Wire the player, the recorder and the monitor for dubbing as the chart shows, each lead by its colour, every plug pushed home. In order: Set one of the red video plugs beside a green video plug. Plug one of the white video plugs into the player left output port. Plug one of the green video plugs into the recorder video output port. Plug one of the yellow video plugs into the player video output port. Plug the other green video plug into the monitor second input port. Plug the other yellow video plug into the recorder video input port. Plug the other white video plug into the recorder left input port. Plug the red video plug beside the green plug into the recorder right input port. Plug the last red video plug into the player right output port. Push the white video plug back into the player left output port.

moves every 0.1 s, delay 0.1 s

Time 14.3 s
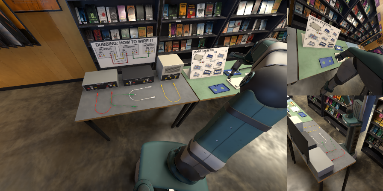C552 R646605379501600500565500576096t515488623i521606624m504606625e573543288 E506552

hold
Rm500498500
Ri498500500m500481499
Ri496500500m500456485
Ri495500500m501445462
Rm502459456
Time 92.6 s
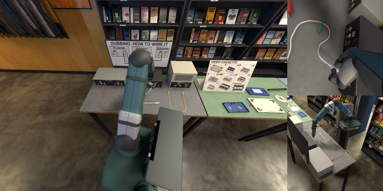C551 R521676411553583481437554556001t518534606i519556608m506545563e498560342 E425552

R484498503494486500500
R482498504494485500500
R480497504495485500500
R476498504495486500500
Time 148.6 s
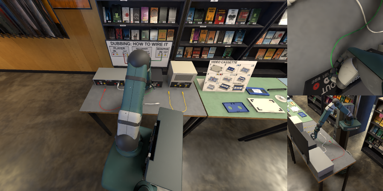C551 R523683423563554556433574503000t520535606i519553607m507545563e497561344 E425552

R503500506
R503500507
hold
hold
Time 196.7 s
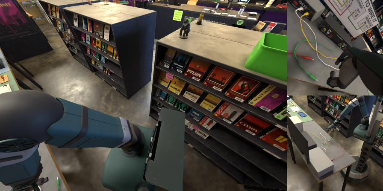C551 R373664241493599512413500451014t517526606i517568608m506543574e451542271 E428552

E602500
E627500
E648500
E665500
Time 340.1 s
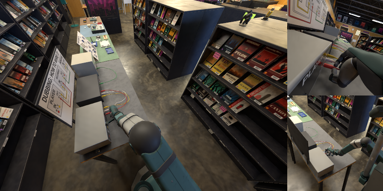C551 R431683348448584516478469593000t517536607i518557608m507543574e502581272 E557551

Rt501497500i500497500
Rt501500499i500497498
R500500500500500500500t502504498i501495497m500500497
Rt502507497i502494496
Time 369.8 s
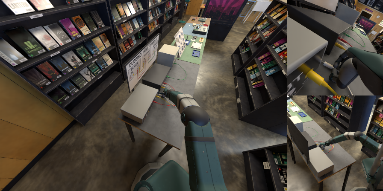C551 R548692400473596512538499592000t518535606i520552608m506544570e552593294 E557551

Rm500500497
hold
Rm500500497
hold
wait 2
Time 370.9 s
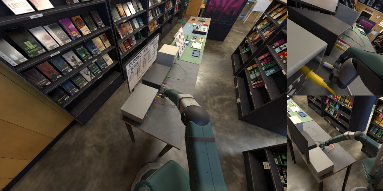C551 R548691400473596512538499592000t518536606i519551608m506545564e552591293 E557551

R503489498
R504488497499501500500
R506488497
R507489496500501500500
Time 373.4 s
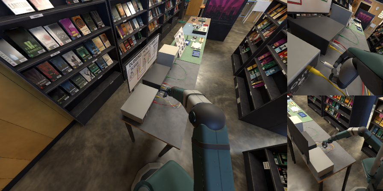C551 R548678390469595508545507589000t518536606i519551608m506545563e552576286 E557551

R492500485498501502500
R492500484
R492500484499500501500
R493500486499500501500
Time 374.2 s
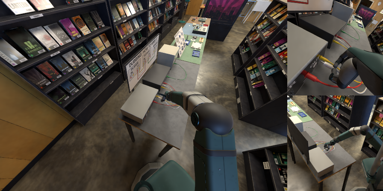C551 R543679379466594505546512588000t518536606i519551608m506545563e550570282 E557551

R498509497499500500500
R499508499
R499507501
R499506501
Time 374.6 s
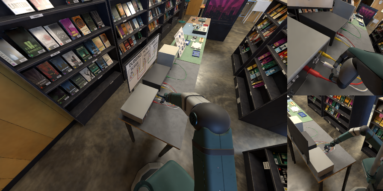C551 R542682377466594504546513588000t518536606i519551608m506545563e550571283 E557551

R500504500
hold
hold
hold
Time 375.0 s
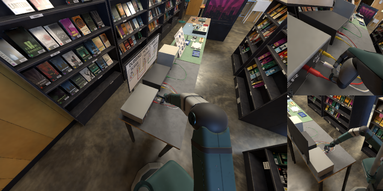C551 R541684377466594504545513588000t518536606i519551608m506545563e550572284 E557551

R499499501
R497499501
R496499501500500500500
R496500501
R497500501
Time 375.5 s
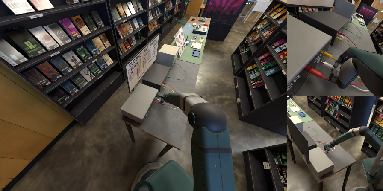C551 R540684378465594504545513588000t518536606i519551608m506545563e549572284 E557551

R498500501500500500500
hold
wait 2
R499501500
R498501501
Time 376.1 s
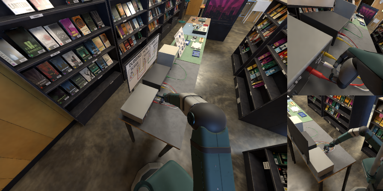C551 R540684378465594504545513588000t518536606i519551608m506545563e549572284 E557551

hold
R498500500
R497500500
hold
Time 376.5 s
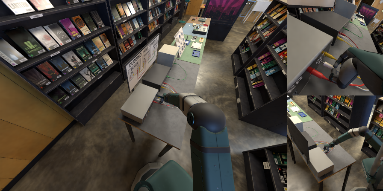C551 R539684378465594504545513588000t518536606i519551608m506545563e549573284 E557551

R498500501500500500500
R498500502
hold
R498500501
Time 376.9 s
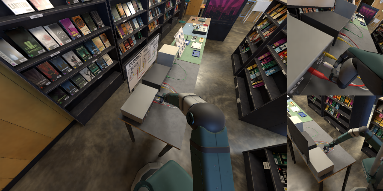C551 R539684379465593504545513588000t517536606i519551608m506545563e548573284 E557551

hold
hold
Rt501506497i501494497
R498499501501500500500t501507497
R497499500501501501500
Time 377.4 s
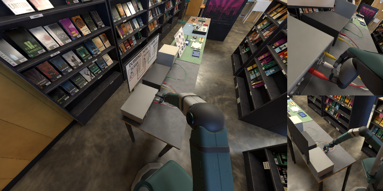C551 R538684379465593504545513588000t517536606i519551608m506545563e548573284 E557551

R496499500501501501500i501493496
R496499500501501502500
R496499501501502502500
R496499501501502502500
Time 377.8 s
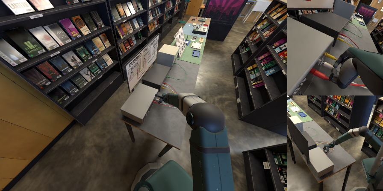C551 R537684379463593507547512587000t517536606i519551608m506545563e548572284 E557551

R496499501501502502500
R497499501501502502500
hold
R498499501500501501500
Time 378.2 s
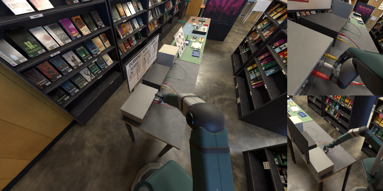C551 R537684379461591509549513586000t517536606i519551608m506545563e547572284 E557551

hold
hold
R497500502
hold
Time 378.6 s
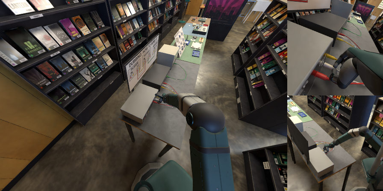C551 R536683379460591509550513586000t517536606i519551608m506545563e547572284 E557551

R496499503
R496499503
R495500503
R495500503
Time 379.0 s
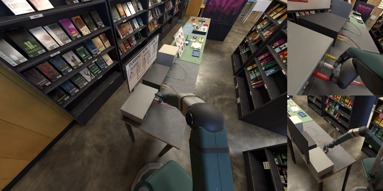C551 R536684379460591509550514585000t516536606i519552608m506545563e547573284 E557551

R495500504
R495500504500499500500
hold
R494500503
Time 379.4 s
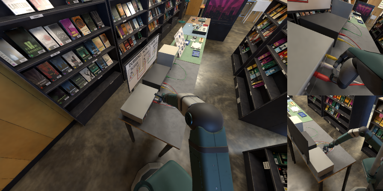C551 R535684380460591509550514586000t516536606i519551608m506545563e547573284 E557551

hold
hold
R495500503
R494500504
R493500504
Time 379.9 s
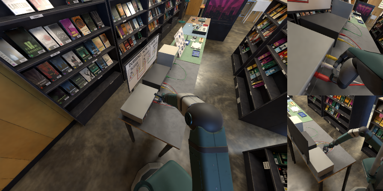C551 R535684380460591509550514586000t516536606i519551608m506545563e547573284 E557551

hold
R493500504
hold
R492500504
hold
Ri501493496
R494500503t502505498i501494497
R496500502t502504498i501495497
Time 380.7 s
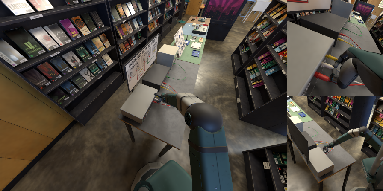C551 R534684380459591509550514586000t516536606i519552608m506545563e546573285 E557551

R499500501t502503499i501495498m500500501
R501500500500499499500i501496498m500500502
R502500500m500500503
R502500499t501502499m500500503
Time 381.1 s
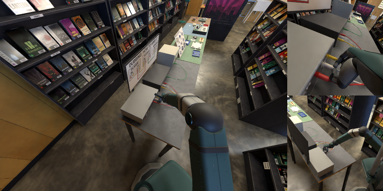C551 R536683380460591509550513586000t517536606i519552608m506544564e547573284 E557551

R504499499500500500500m500500503
R505499498
R506499497i500497498m500499502
R506499497500500500500m500499502
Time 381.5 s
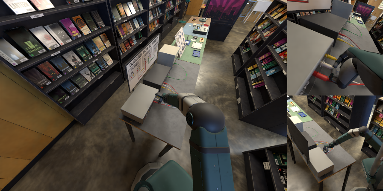C551 R537683379460591509550513586000t518535607i519552608m506544567e548572284 E557551

R506500497i500498499
R505500497500500500500
hold
R501500499500500500500m500501501
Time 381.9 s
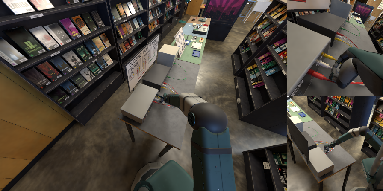C551 R539683378461592509550513585000t518537606i519550607m506543569e549571283 E557551

R500500499
hold
Rm500500501
Rt499500500i500502500m500500502
Rt500497500i499507500
Rt500495500i499511500m500500502
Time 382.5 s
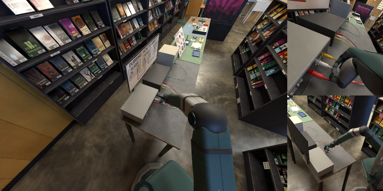C551 R539683378461592509550513585000t518537606i519551607m506544571e549571283 E557551

Rm500500502
Ri499506501m500500502
Ri499504501m500500502
hold
Ri499503501
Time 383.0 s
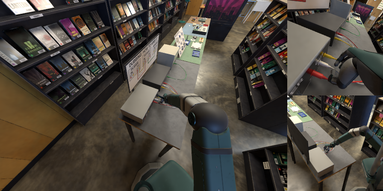C551 R539683378461592509550513585005t518532606i518561608m506544574e549571283 E557551

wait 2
R501499500
R501497500
R501494500
R502492499
R502489499
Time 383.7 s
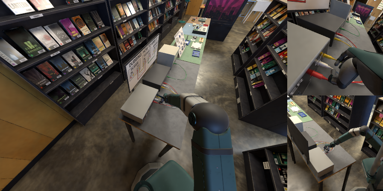C551 R540682378461592509550513585006t518532606i518563608m506544574e549571283 E557551

R502488499i500499499
R502488498i500498499
R503488498
R502492499500500500500i500499500
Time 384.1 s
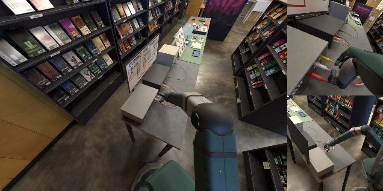C551 R540678377461592510551512585006t518532606i518563608m506544574e549568280 E557551

hold
hold
R503491500500499499500
R507481500500498498500
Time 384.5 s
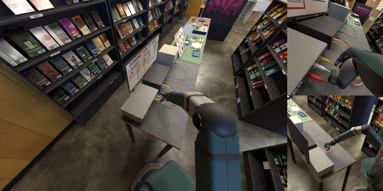C551 R541676377461592510551512585006t518532606i518562608m506544574e550567280 E557551

R509476500500498498500
R509478500500498498500
R509478500501498498500
R509479500501498498500
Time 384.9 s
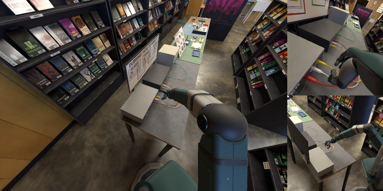C551 R543669377464593509549511586006t518532606i518562608m506544574e551563276 E557551

R506485500
hold
hold
hold
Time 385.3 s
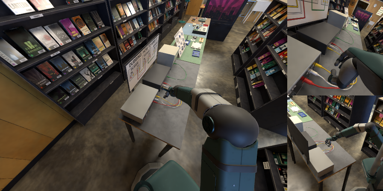C551 R546662377466594509548509587006t518532606i518562608m506544574e551560274 E557551

R500500500500500500500
hold
R501498500t499488502i499512500
R504496500500499499500t497483507i497522510
R508492501500498498500t498479514i496530517
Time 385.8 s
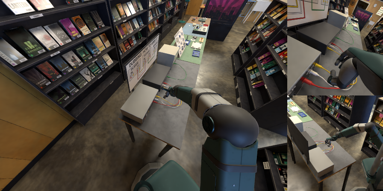C551 R547661377466594509548509587015t517526608i517569609m506544574e552560274 E557551

R510490501500498497500t499472516i499532513
R512488501500498497500t500473509
R514487501500498496500t500481501
R515487501500497496500t499491498
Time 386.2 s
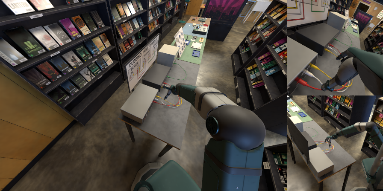C551 R551657378470595508546507589066t516493624i515605624m506544574e553559272 E557551

R514488502500498496500
R512490502501498497500
R510492501
R507494500500499498500
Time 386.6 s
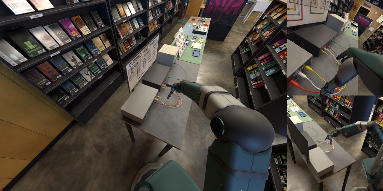C551 R556653379474596508543504590072t515488623i515605624m506544574e554557271 E557551

hold
hold
hold
hold
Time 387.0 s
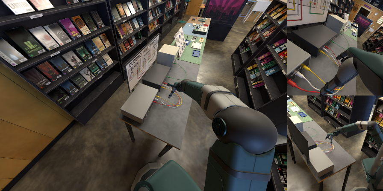C551 R558652379475597507542504591072t515488623i515605624m506544574e555557270 E557551

R500500500
hold
hold
hold
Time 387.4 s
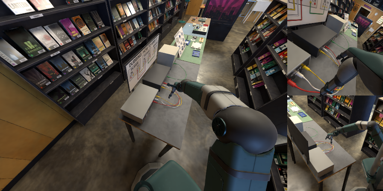C551 R558652379475597508542504591072t515488623i515605624m506544574e555557271 E557551

hold
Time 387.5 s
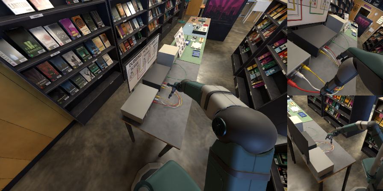C551 R558652379475597508542504591072t515488623i515605624m506544574e555557271 E557551

hold
hold
hold
hold
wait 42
done
